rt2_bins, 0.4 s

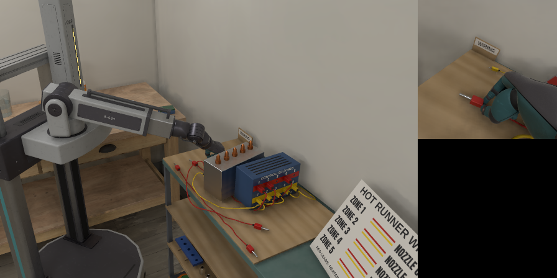R 576 332 876, -18 16 -97, 66 75 0, 0, tips 13 39 122, 17 55 121, 6 35 83, -8 31 76, -18 32 68. Base. Camera 1207 -1181 1884, -35 80 -48, 92 40 1

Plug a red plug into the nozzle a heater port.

0 126 130 128 128 128 128 255 128 128 128 128 128 128 128 128 128 127 128 129 128 128 128 128 128 128
